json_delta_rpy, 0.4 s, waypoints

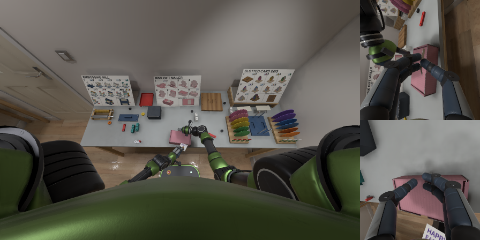R 453 -19 82, 30 33 -90, -12 -92 -38, 9, tips 0 -14 146, 12 13 147, -12 12 146. L 285 -9 129, 66 -61 -45, -52 8 -85, 0, tips 0 9 144, 12 -5 146, -12 -5 145. Base. Head 0 64. Camera 91 1 1048, 43 0 -90, 0 -100 0

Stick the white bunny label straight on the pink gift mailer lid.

{"right": {"position": {"x": -0.6, "y": -3.6, "z": 11.1}, "rotation": {"roll": -0.3, "pitch": -0.1, "yaw": 0.1}, "grip": 0.17, "thumb": {"thumb_x": 0.0, "thumb_y": -0.2, "thumb_z": 0.1}, "index": {"index_x": 0.0, "index_y": -0.1, "index_z": 0.3}, "middle": {"middle_x": 0.0, "middle_y": 23.8, "middle_z": 5.8}}, "left": {"position": {"x": 9.4, "y": -1.8, "z": 2.2}, "rotation": {"roll": 0.7, "pitch": -0.2, "yaw": 1.6}, "thumb": {"thumb_x": 0.0, "thumb_y": -3.7, "thumb_z": -1.2}, "index": {"index_x": 0.0, "index_y": 3.1, "index_z": -1.1}, "middle": {"middle_x": 0.0, "middle_y": 2.9, "middle_z": -1.0}}, "head": {"pan": 0.1, "tilt": 0.0}}
